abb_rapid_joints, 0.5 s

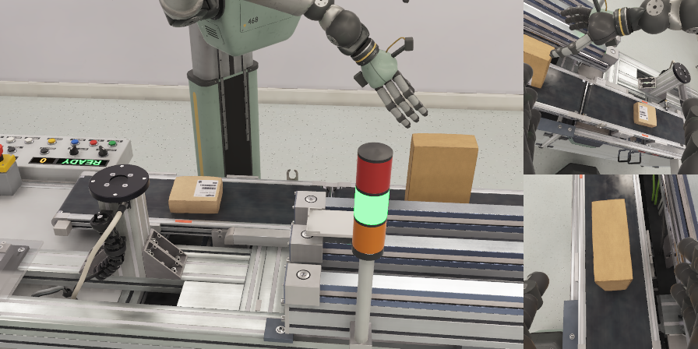R joints 127 28 -128 96 -27 10 -147, 688 -30 245, 48 48 -73, 71 -70 0, 114, tips 0 -67 145, 23 66 147, 0 66 147, -23 65 147. L joints 95 64 -41 132 -68 16 -120, 460 106 444, 49 -72 -49, -58 -69 43, 126, tips 0 76 145, 23 -74 147, 0 -74 147, -23 -74 147. Torso joints 741. Camera 1530 -1092 931, -67 50 -55, 62 79 -3
T_ROB_R: MoveAbsJ [126.6,27.5,-127.5,96.5,-27.1,9.6,-146.8], vmax, fine, tool0;
T_ROB_R: g_MoveTo 114.4;
T_ROB_R: Set_thumb [0.0,-66.6,144.9];
T_ROB_R: Set_index [23.0,65.6,147.2];
T_ROB_R: Set_middle [0.0,65.6,147.0];
T_ROB_R: Set_ring [-23.0,64.5,147.1];
T_ROB_L: MoveAbsJ [94.6,63.5,-40.7,132.4,-68.2,16.1,-119.6], vmax, fine, tool0;
T_ROB_L: g_MoveTo 126.1;
T_ROB_L: Set_thumb [0.0,75.8,144.9];
T_ROB_L: Set_index [23.0,-74.1,146.5];
T_ROB_L: Set_middle [0.0,-74.1,146.5];
T_ROB_L: Set_ring [-23.0,-74.1,146.5];
Set_torso [741.2];

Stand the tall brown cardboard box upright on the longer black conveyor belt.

T_ROB_R: MoveAbsJ [127.3,28.1,-127.5,97.0,-27.5,10.2,-146.8], vmax, fine, tool0;
T_ROB_R: g_MoveTo 115.5;
T_ROB_R: Set_thumb [0.0,-68.2,145.1];
T_ROB_R: Set_index [23.0,65.8,147.1];
T_ROB_R: Set_middle [0.0,65.9,147.0];
T_ROB_R: Set_ring [-23.0,64.9,147.0];
T_ROB_L: MoveAbsJ [94.7,63.5,-40.7,132.4,-68.2,16.0,-119.5], vmax, fine, tool0;
